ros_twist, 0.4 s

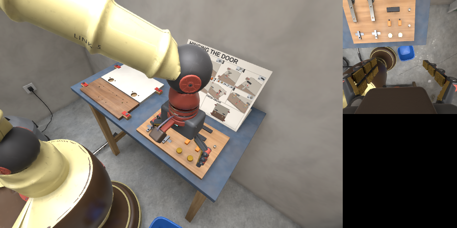R 338 -356 196, 0 0 -100, 0 -100 0, 132. Base. Camera 127 -486 642, 52 40 -76, 63 -78 2

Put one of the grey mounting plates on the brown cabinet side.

twist: {linear: {x: -0.002, y: 0.001, z: -0.091}, angular: {x: 0.00, y: 0.00, z: 0.00}}
gripper: {position: 0.132}
cmd_vel: {linear: {x: 0.000, y: 0.000}, angular: {z: 0.000}}
